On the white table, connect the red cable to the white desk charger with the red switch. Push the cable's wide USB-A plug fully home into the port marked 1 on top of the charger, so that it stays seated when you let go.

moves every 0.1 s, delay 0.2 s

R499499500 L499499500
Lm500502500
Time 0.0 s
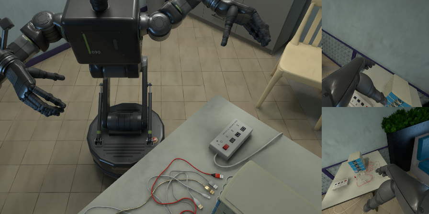C549 R431618373575563520525501403096t515488623i521606624m504606625r487607622l472604602e341648409 L561592398505551414400507499096t515512623i521394624m504394625r487393622l472396602e562587510

Li498500500m500519499r500511501l500502501
Li496500500m500544485r500542494l502524507
Li495500500m502555462r502563467l506554496
Lm502541456r503551448l507561468
Li498500500m502518469l505539455
Ll501511465
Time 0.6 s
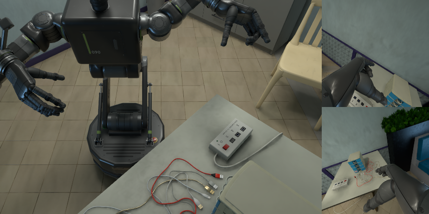C549 R431618373575563520525501403096t515488623i521606624m504606625r487607622l472604602e341647409 L561592398505551414400507499076t515512623i517395624m505447599r488450603l476437606e562587510

Lm500501494l500500486
Lm500500495r500499495l501500495
Ll501499496
L499501499502502499500r500500498l501500498
L498503495504504497500r500500499l500499499e506504494
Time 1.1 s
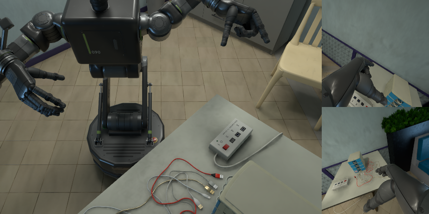C549 R431618373575563520525501403096t515488623i521606624m504606625r487607622l472604602e341647409 L561592398505551414400507499072t515512623i515395624m506457575r490460568l479462562e562587510

L497507491507506495500e511507489
L497510488509509494500e513509484
L496514485512511492500e516512481
L495517482514514490500e518515477
L494521480515516489500e519519473
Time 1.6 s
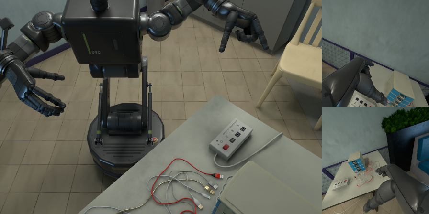C549 R431618373575563520525501403096t515488623i521606624m504606625r487607622l472604602e341647409 L560596394500559420401514510072t515512623i515395624m506457574r490460566l479461560e565589506

L494524479516519488500e520523471
L494527479517520486500e520527468
L494530479517522485500e519531466
R499500501 L493533479517523485500e517534466
L493535480516524485500e514537466
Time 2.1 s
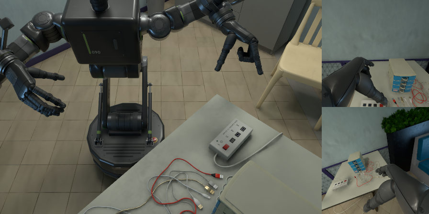C549 R431618373575563520525501403096t515488623i521606624m504606625r487607622l472604602e341647409 L557609384493580441414525544072t515512623i515394624m506457574r490460566l479461560e575599492

L493536481515525485500e511539467
L493537482515525486500e509542468
L493537484513525486500e505540469
L493537486512524487500e502540473
L492534488510523488500e499538476
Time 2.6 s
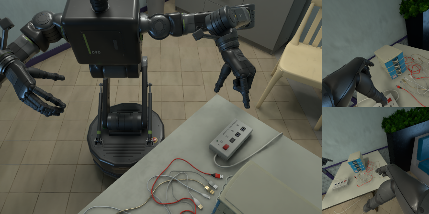C549 R431618373575563520525501403096t515488623i521606624m504606625r487607622l472604602e341647409 L554628375495595468448525581072t515512623i515394624m506457574r490460566l479461560e581617476

L492533490509521490500e497537478
L493530492507519491500e496533484
L493526494505517492500e495528487
L494521495504514494500e495523490
L495517497503511495500e495519491
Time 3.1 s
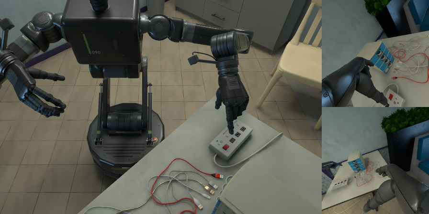C549 R431618373575563520525501403096t515488623i521606624m504606625r487607622l472604602e341648409 L552646370504599484485516598072t515512623i515394624m506457574r490460566l479461560e581636464

L496511498502508497500e496513493
L497506499501505498500e498508496
hold
L499499501
hold
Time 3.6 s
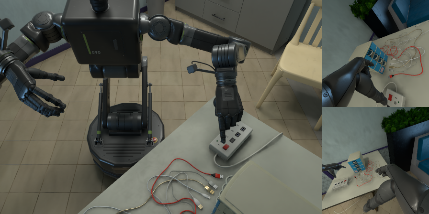C549 R431618373575563520525501403096t515488623i521606624m504606625r487607622l472604602e341648409 L550653368508599487501512599072t515512623i515394624m506457574r490460566l479461560e579644460

hold
hold
hold
L499498501
L499497502
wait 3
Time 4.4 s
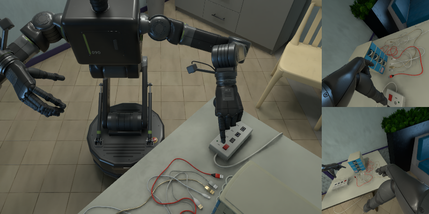C549 R431618373575563520525501403096t515488623i521606624m504606625r487607622l472604602e341648409 L550653369508599487501513599072t515512623i515394624m506457574r490460566l479461560e579644460

L499505497501501499500t500497501i500503501
L499512493502502498500t500491502i500508502
L499522487502503498500t500489501i500511501
L500529483502504497500t500489501i500512500
L501534480503505496500t500491498i500511494
L501536479503506496500t500491492i500512486
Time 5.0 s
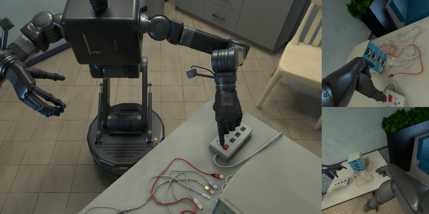C549 R431618373575563520525501403096t515488623i521606624m504606625r487607622l472604602e341648409 L550657366510599489504510599060t515504625i516403626m506457574r490460566l479461560e578647458

L500538478503506496500t500489486i501512484
L500538478503506496500t501490484i501510488
L500534480503505496500t501490489i501510495
L500528483503504496500t501488495i501509499
L500520488502503497500t501490498i501505500
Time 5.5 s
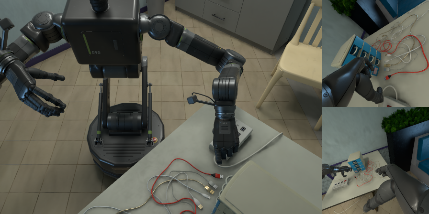C549 R431618373575563520525501403096t515488623i521606624m504606625r487607622l472604602e341648409 L551676355515599494514504599032t516487612i516423609m506457574r490460566l479461560e573656450

L500513493501502498500t500496499i500503500
L500506497
hold
Lt500498500
Lt500500499i500502499l500500499
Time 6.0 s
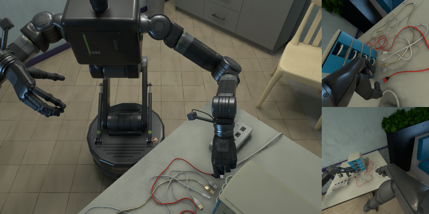C549 R431618373575563520525501403096t515488623i521606624m504606625r487607622l472604602e341648409 L552687349519598497519499598017t517476606i517432608m506457574r490460566l479461560e570661446

Lt500494498i501508497m500500498r500500498l500500498
L500502501t501500500i500501500m500500501r500500499l500500499
L500508500500501500500t501494499i501505498m500500499r500500498l500500499
L501515500t500501501i499496501m500500501r500500501l500500501
L501520500499502500500
L501521500i499496502
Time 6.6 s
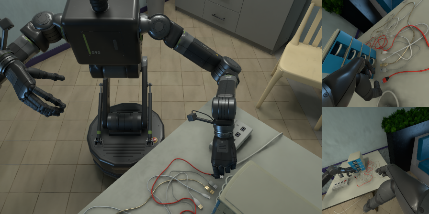C549 R431618373575563520525501403096t515488623i521606624m504606625r487607622l472604602e341648409 L552688349519598497519500598012t517473605i518436607m506457574r490460565l479461559e570661446

L501521500
L501518500500501500500
L500515501
L500511500
L500509501
